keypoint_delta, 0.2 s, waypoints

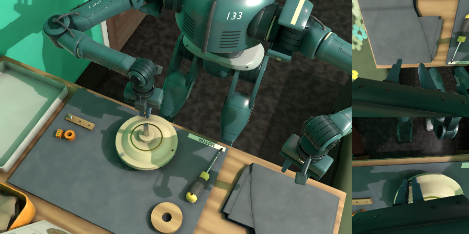R -60 1034 695, 1 100 1, 97 0 -25, 10. L 346 913 432, 0 100 0, -77 0 64, 40. Base. Camera 1104, 3 83 55, 100 -4 0

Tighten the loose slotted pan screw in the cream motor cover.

R499500500511500498492500502 L500500500
